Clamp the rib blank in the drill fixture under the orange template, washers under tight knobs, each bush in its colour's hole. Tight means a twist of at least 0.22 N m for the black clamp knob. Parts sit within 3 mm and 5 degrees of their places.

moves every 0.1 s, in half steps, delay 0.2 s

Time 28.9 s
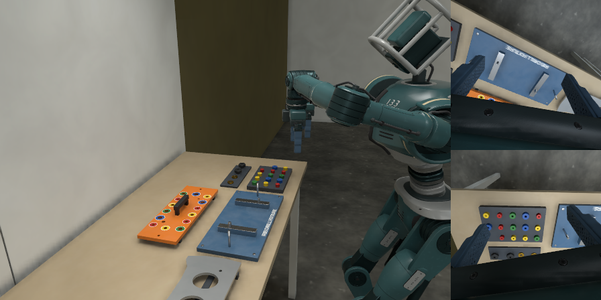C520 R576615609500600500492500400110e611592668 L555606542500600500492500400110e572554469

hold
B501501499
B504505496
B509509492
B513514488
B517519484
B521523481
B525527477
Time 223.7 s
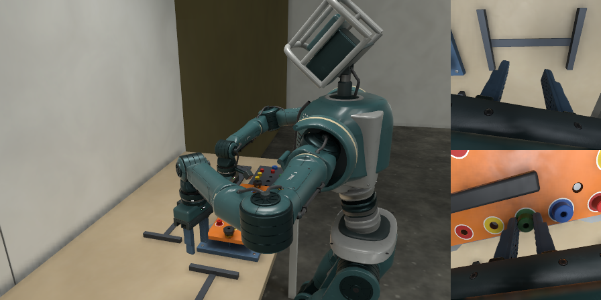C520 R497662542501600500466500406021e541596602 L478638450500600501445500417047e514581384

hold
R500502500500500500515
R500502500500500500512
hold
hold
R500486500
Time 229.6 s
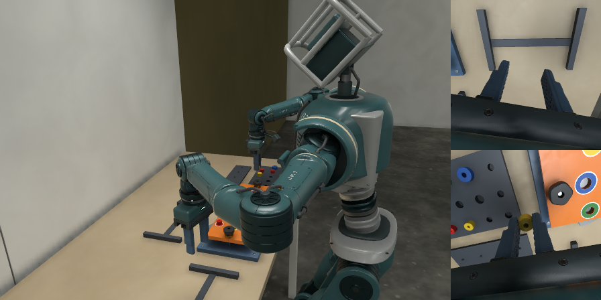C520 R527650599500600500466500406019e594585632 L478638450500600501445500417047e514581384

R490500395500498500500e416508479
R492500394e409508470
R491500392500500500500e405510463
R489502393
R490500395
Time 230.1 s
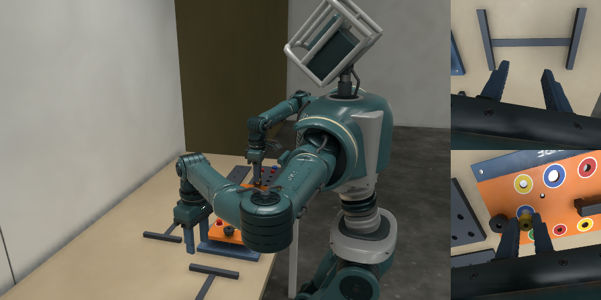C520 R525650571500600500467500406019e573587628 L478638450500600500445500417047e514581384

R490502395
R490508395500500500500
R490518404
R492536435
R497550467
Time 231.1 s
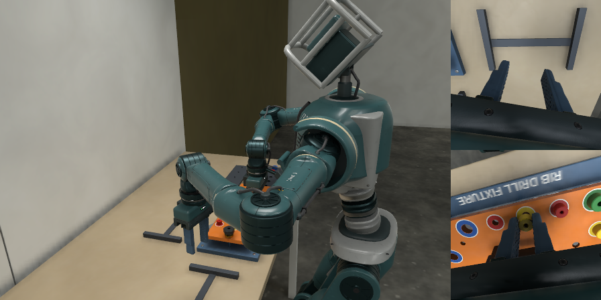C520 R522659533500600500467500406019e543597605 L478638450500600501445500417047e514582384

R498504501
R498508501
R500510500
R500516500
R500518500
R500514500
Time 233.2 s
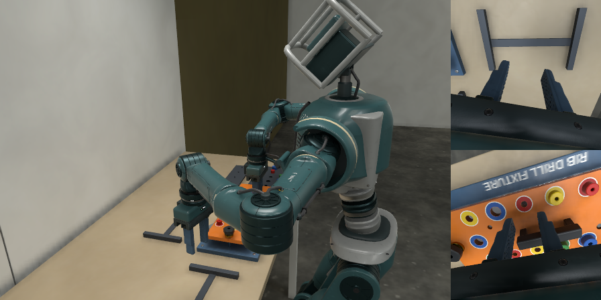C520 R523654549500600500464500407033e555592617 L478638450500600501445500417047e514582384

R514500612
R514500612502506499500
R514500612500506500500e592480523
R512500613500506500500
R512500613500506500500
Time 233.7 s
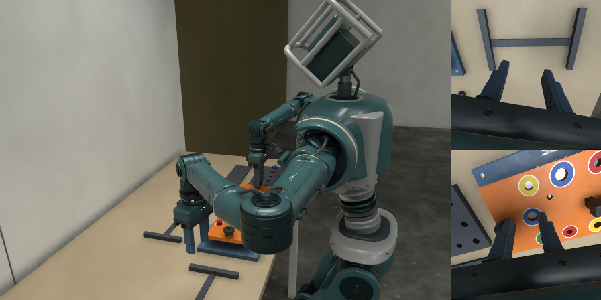C520 R527654579500600500460500408033e581588630 L478638450500600501445500417047e514582383

R512500613500506500500
R513500615501506502500
R513500615503506501500
R514500612502506499500
R512510609500504500500
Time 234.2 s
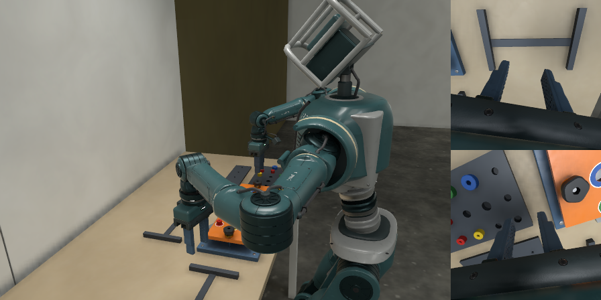C520 R530654609500600499455499411033e601585633 L478638450500600501445500417047e514581383

R511532600501504502500
R509554576501504502500
R504568539
R500556512e482508501
R498530501e491502501
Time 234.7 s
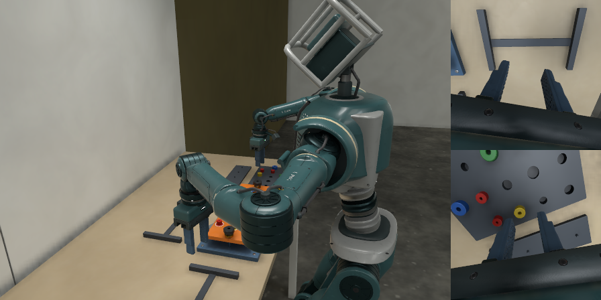C520 R534660635500600500451500413033e607586632 L478638450500600501445500417047e514581383

hold
hold
hold
R500510500
R500518500
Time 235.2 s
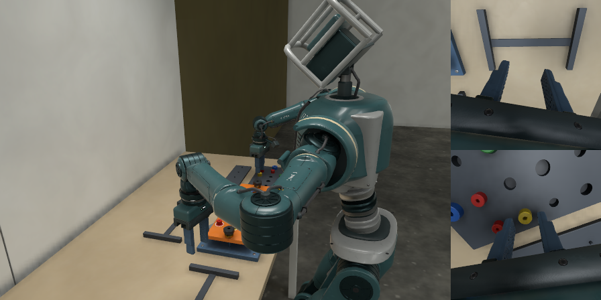C520 R534667637500600500451500413033e605587632 L478638450500600501445500417047e514582384

R500524500
R500522500
R501514502
hold
hold
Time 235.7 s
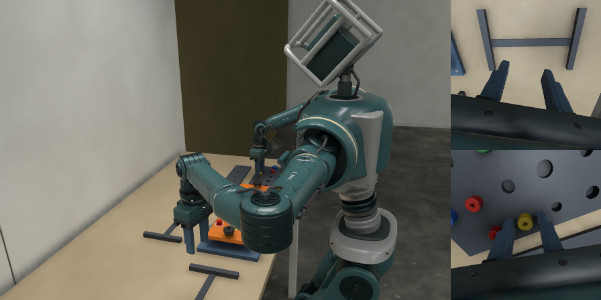C520 R534672637500600500451500413033e604588632 L478638450500600501445500417047e514582384

hold
R500500500500502500475
hold
hold
hold
hold
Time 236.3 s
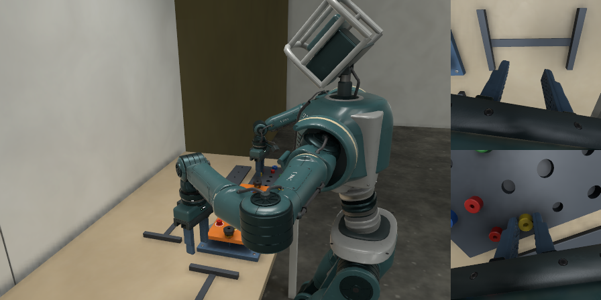C520 R534672637500600500451500413019e604589632 L478638450500600501445500417047e514582384

hold
R500494500
R502484499
R500470500
R500458500
R494448485500498500500
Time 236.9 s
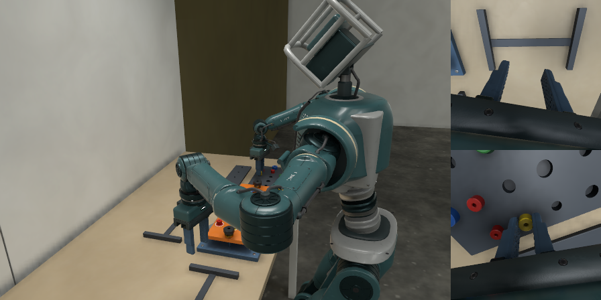C520 R534670637500600500450500413019e604588632 L478638450500600501445500417047e514582384

R487442461499496498500
R476452435499496498500
R467474415499494498500
R461492405500494500500
R461498400500494500500e442502499
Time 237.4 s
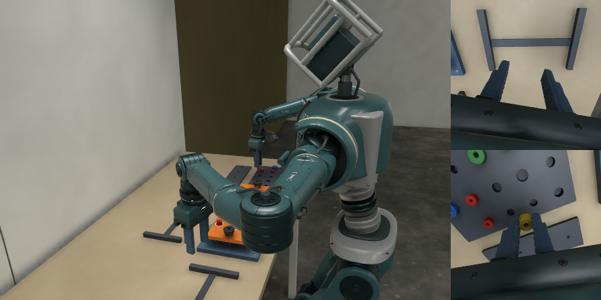C520 R530658627500600500452500412019e604585633 L478638450500600501445500417047e514582384

R461496400500494500500e436498498
R461496400500494500500
R462496402500494500500
R462496402500494500500
R462496402500494500500
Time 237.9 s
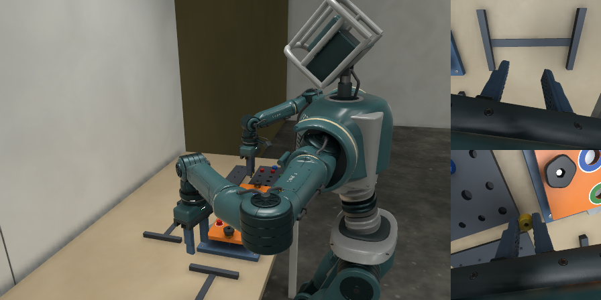C520 R520657601500600500457500410019e589586632 L478638450500600501445500417047e514582384

R461496400499494498500
R461496400499494498500
R460496403500494500500
R460496403500494500500
R459496401498494501500
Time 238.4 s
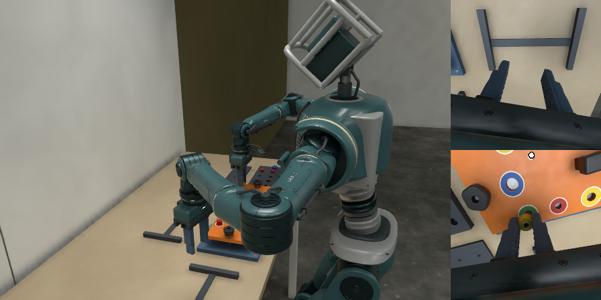C520 R510656575501600500462500407019e568589625 L478638450500600500445500417047e514582384

R467504415498494501500
R478520441
R486526469500498500500
hold
R498502497
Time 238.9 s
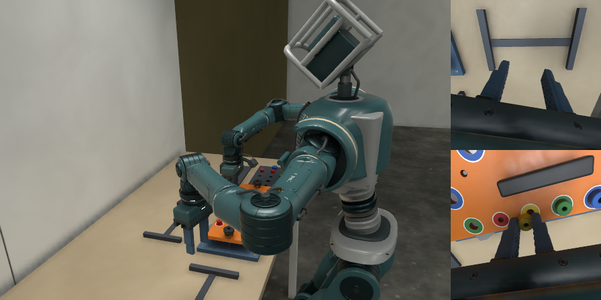C520 R502658554501600500466500406019e549592613 L478638450500600501445500417047e514582384

hold
R500500500
hold
R498504501
R498508501
R498510501
R498514501
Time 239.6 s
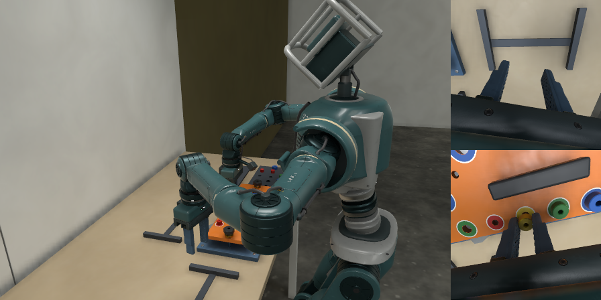C520 R501659553501600500467500406019e548593611 L478638450500600501445500417047e514582384

R500518500
R500518500
hold
hold
R500502500500500500515
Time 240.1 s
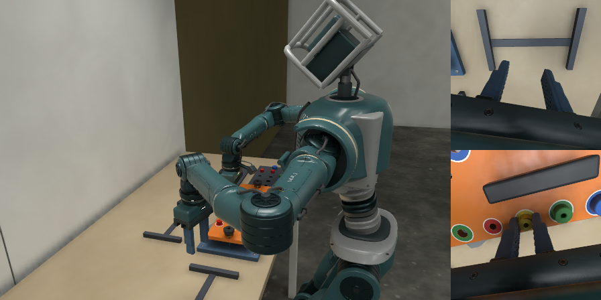C520 R501663553501600500467500406019e548595611 L478638450500600501445500417047e514582383

R500502500500500500514
hold
hold
R500496500
R500478500
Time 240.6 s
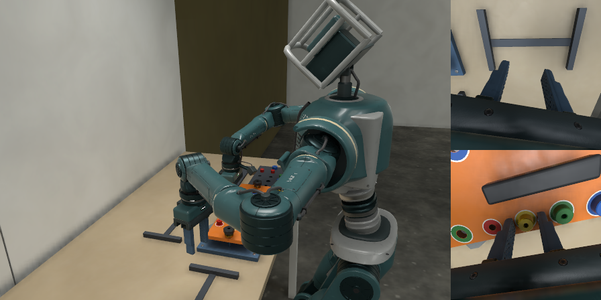C520 R501663554501600500467500406033e548595611 L478638450500600501445500417047e514582384

R503458505
R519454533500504500500
R534466563500508500500
R547482586500510500500
R552494594500510500500e588482556
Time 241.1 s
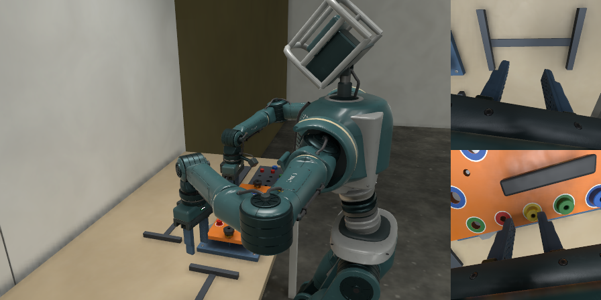C520 R503655558500600500465500406033e550591614 L478638450500600501445501417047e514582383

R554500598500510500500
R554500598500510500500
R554502598500512500500
R554500598500512500500
R553500596500510500500
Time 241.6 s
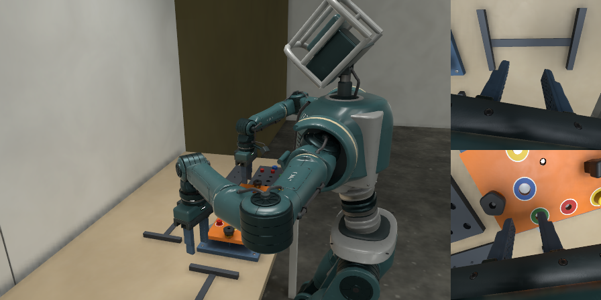C520 R517654583500600500456500410033e573588628 L478638450500600501445500417047e514582383

R553500596500510500500
R553500599502512499500
R553500599502512499500
R553500599500512500500
R554500598500512500500
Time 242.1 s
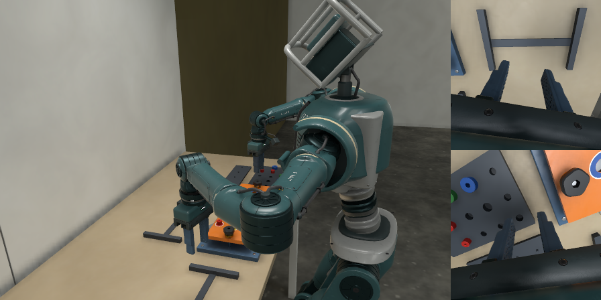C520 R531654609500600500447500415033e599586633 L478638450500600501445500417047e514582383

R553500599500510500500
R552504597500510500500
R548522590500510500500
R541544578500510500500
R526562549
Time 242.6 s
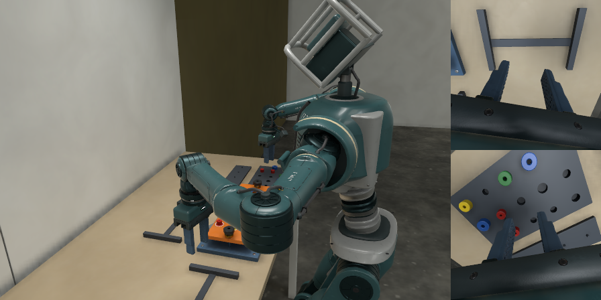C520 R545655635500600499439499421033e617583631 L478638450500600501445500417047e514582383

R510564522
R500542504502500499500
R500516500
hold
hold
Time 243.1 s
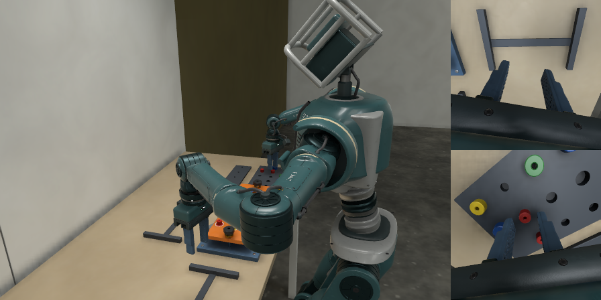C520 R549667644500600500437500423033e618585630 L478638450500600501445500417047e514582383

R500510500
R500520500e490498503
R500524500
R498520501
R500514500
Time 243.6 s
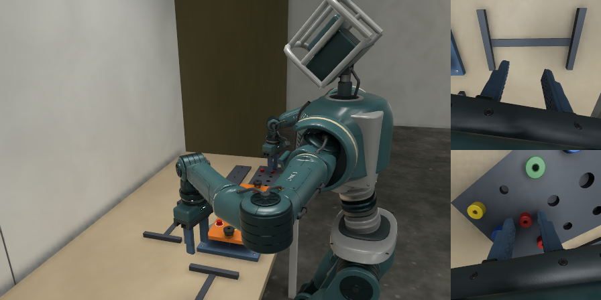C520 R549670644501600500437500423033e618585631 L478638450500600501445500417047e514582384

R500506500
hold
hold
R500500500500500500474
hold
hold
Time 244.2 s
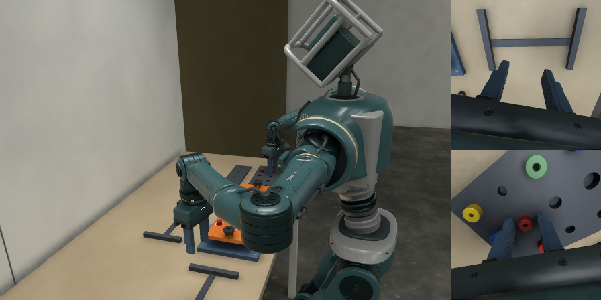C520 R549672644500600500437500423033e617586631 L478638450500600501445500417047e514581384

hold
hold
hold
R500498500
R500490500
R500478500
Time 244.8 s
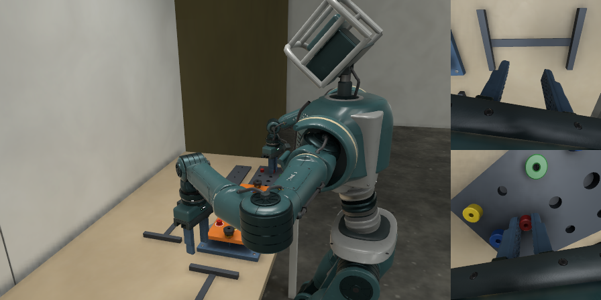C520 R549672644501600500437500423016e617586631 L478638450500600501445500417047e514581384

R500462500
R500450496
R495438475500498500500
R489436449500494500500
R483452422500492500500
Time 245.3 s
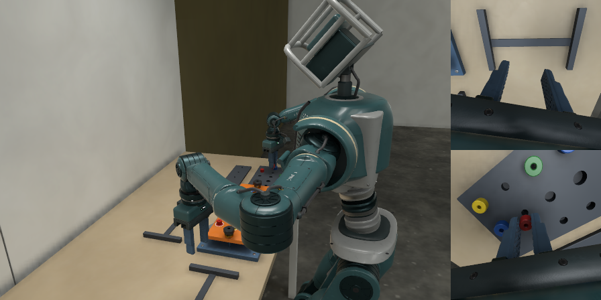C520 R549664643500600500437500423016e619584630 L478638450500600501445500417047e514581384

R478478402499490498500
R475492392499490498500
R475494392500490500500
R475494392500488500500
R475494392500488500500e439500510
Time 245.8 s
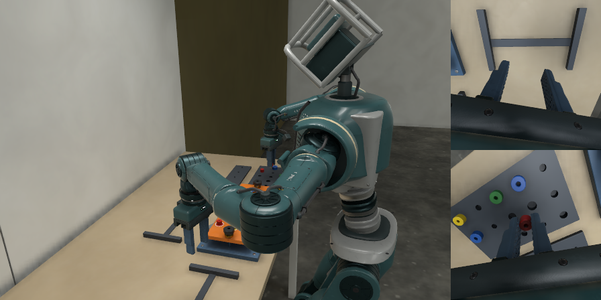C520 R544655620500600500443500418016e618583631 L478638450500600501445500417047e514581384

R474494391499488498500e429504509
R473492393500490500500e420506505
R475494392499490498500
R476494394500488500500
R475492392498488501500
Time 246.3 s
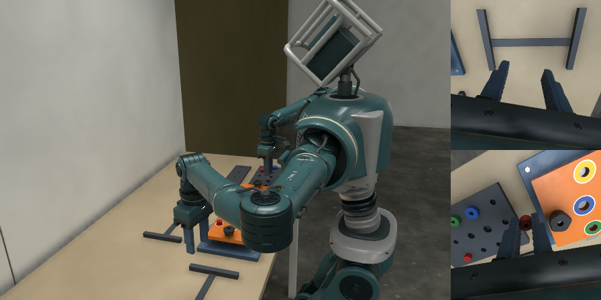C520 R537653592500600501451501413016e601585633 L478638450500600501445500417047e514581384

R473494393498488501500
R473494393499488498500
R473494393500490500500
R473498393500490500500e388512447
R475508401500490500500e399512441
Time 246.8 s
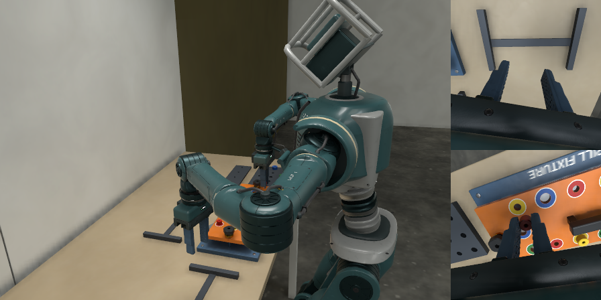C520 R530651563501600500461500408016e574589628 L478638450500600500445500417047e514581384

R482532429500492500500e432518454
R491548464498496501500e471528473
R497538488
hold
hold
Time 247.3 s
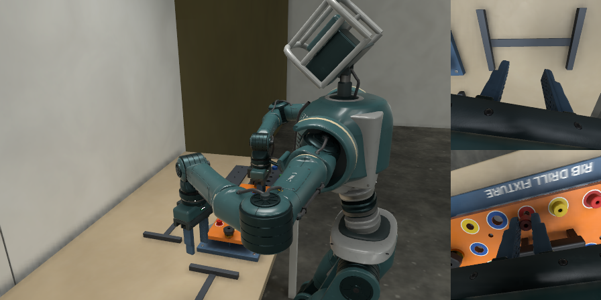C520 R526658545500600500467500406016e552594615 L478638450500600501445500417047e514582384

hold
R498502501
R498504501
R500508500
R500510500
R500516500
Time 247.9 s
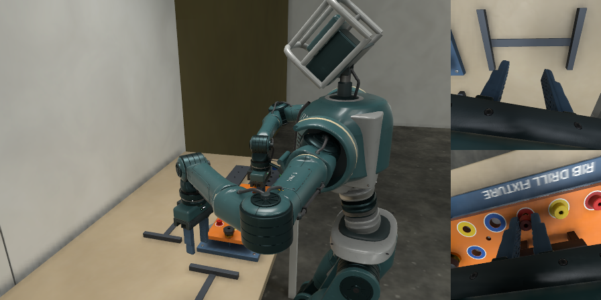C520 R526659545500600500467500406016e553595615 L478638450500600501445500417047e514582384

R500518500
R500514500
hold
hold
R500502500500500500517
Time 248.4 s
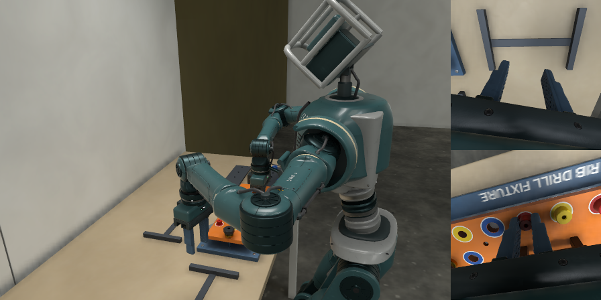C520 R526663545500600500467500406016e553597614 L478638450500600501445500417047e514582384

hold
hold
hold
R500494500
R500476500
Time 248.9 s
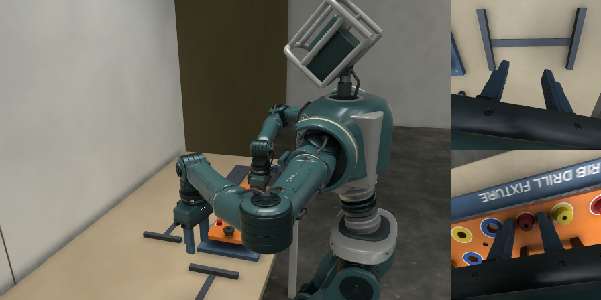C520 R526663545500600500467500406033e553597614 L478638450500600501445500417047e514582384

R501456506
R505456536500504500500
R509466571500508500500
R512484597500510500500
R514494608500510500500
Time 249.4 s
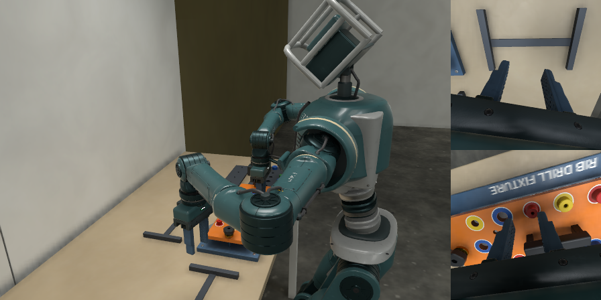C520 R526655549500600500465500406033e555593617 L478638450500600501445501417047e514582383

R514500612499510498500
R514500612500510500500
R514500612500512500500
R514500612500512500500
R512500613500512500500
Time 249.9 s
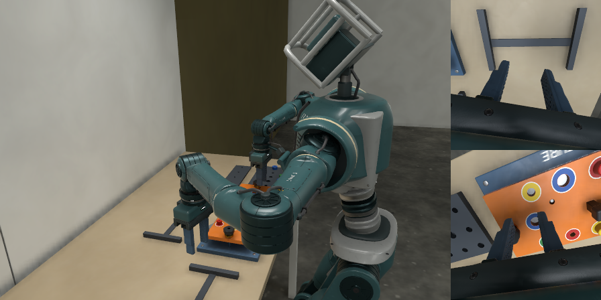C520 R530654578500600500456500410033e581588630 L478638450500600501445500417047e514582383

R512500613500512500500e572484505
R511500611500510500500e561484502
R512500613503510501500
R514500612503512501500
R514500612500512500500
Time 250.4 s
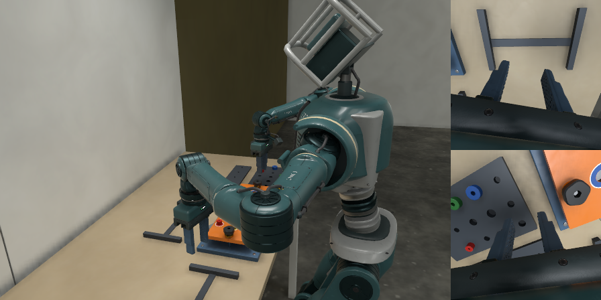C520 R533654608500600499448499415033e601585633 L478638450500600501445500417047e514581383

R512500613500512500500
R511504611500510500500
R512522604501510502500
R511542591501510502500
R506560559
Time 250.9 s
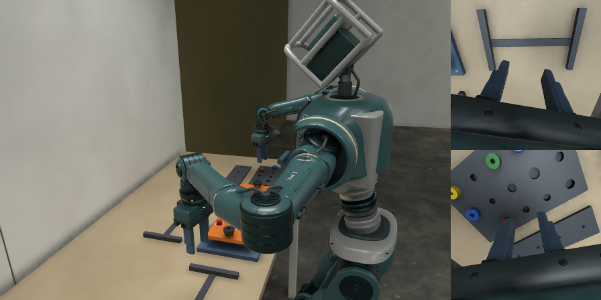C520 R536655638500600499439500421033e610584632 L478638450500600501445500417047e514581383

R501566525502502499500
R499546503
hold
R499500498
hold
